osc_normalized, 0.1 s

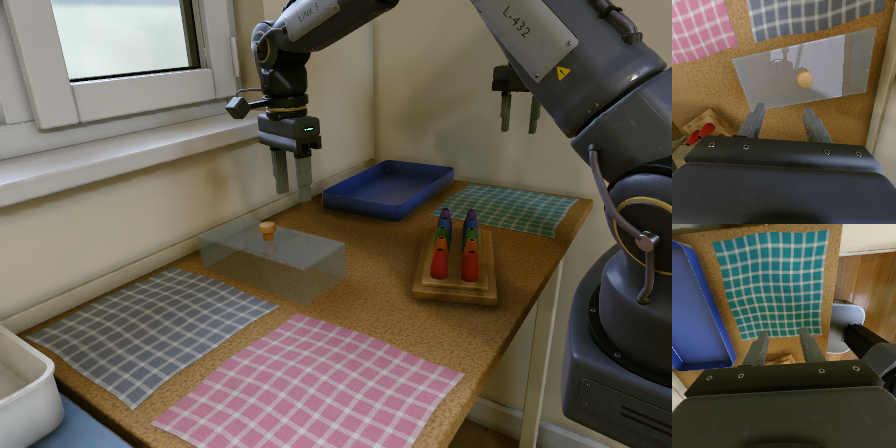R 442 -330 191, 0 0 -100, -99 -14 0, 45. L 600 167 153, -1 0 -100, 99 -15 -1, 55. Base. Camera 24 669 397, 64 -67 -37, -73 -68 -4

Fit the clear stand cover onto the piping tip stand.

[0.000, 0.000, 0.000, 0.000, 0.000, 0.000, 0.19, 0.059, 0.045, 0.006, -0.001, 0.003, 0.110, 0.05, 0.000, 0.000, 0.000]
